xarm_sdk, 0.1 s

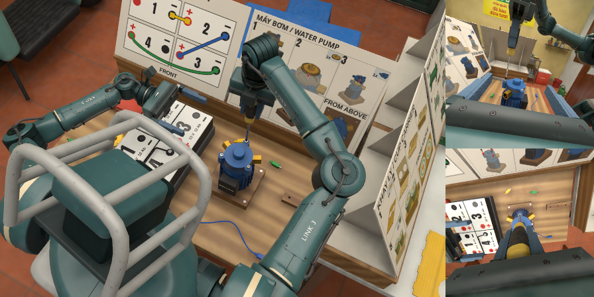R 508 -22 313, 1 1 -100, 9 -100 0, 29. L 466 128 244, 0 -100 0, -100 0 0, 110. Base. Camera -98 -231 1163, 48 22 -85, 47 -88 3
right.set_servo_cartesian([508.3, -21.7, 313.1, -179.7, -0.5, 5.2])
right.set_gripper_position(223)
left.set_servo_cartesian([465.6, 128.1, 244.2, 145.3, -90.0, -55.2])
left.set_gripper_position(850)
base.move(0.0, 0.0, 0.0)

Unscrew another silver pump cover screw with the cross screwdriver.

right.set_servo_cartesian([508.4, -21.7, 313.1, -180.0, -0.1, 9.2])
right.set_gripper_position(0)
left.set_servo_cartesian([466.2, 128.2, 243.9, 170.2, -89.9, -80.1])
